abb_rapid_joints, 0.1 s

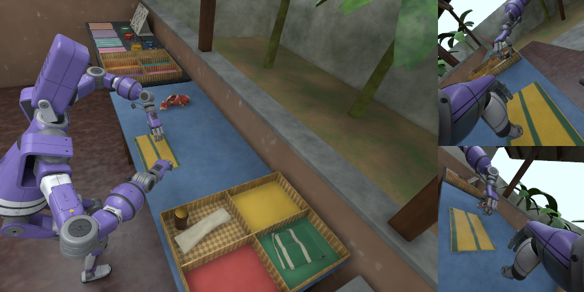R joints 95 84 -81 128 77 -17 1, 467 -184 142, 30 30 -91, 64 64 42, 40, tips 15 20 124, 21 74 125, 4 75 125, -13 75 121. L joints 123 51 -103 97 126 -50 -57, 510 116 123, 1 -10 -99, -8 99 -10, 60, tips 15 -10 124, 21 -84 125, 4 -84 125, -13 -85 122. Torso joints 374. Base. Camera 268 -953 1025, 40 63 -66, 89 -45 11
T_ROB_R: MoveAbsJ [95.4,84.0,-80.9,128.2,77.3,-17.3,0.9], vmax, fine, tool0;
T_ROB_R: g_MoveTo 39.5;
T_ROB_R: Set_thumb [15.4,19.9,124.1];
T_ROB_R: Set_index [21.0,74.4,125.2];
T_ROB_R: Set_middle [3.6,74.5,125.3];
T_ROB_R: Set_ring [-12.7,74.8,121.4];
T_ROB_L: MoveAbsJ [123.2,51.4,-102.8,96.5,125.7,-49.7,-56.5], vmax, fine, tool0;
T_ROB_L: g_MoveTo 59.8;
T_ROB_L: Set_thumb [15.0,-9.5,123.9];
T_ROB_L: Set_index [21.3,-84.2,125.0];
T_ROB_L: Set_middle [3.9,-84.4,125.0];
T_ROB_L: Set_ring [-12.8,-85.0,121.7];
Set_torso [374.2];
Set_base [0.0,0.0,0.0];

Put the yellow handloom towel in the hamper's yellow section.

T_ROB_R: MoveAbsJ [95.4,84.0,-80.9,128.2,77.4,-17.3,0.9], vmax, fine, tool0;
T_ROB_R: g_MoveTo 39.8;
T_ROB_R: Set_thumb [15.0,20.4,124.1];
T_ROB_R: Set_index [21.0,73.7,125.2];
T_ROB_R: Set_ring [-12.6,74.1,121.4];
T_ROB_L: Set_thumb [15.1,-9.3,123.9];
T_ROB_L: Set_index [21.3,-84.4,125.0];
T_ROB_L: Set_middle [3.9,-84.6,125.0];
T_ROB_L: Set_ring [-12.8,-85.2,121.7];
Set_base [0.2,-0.1,0.0];
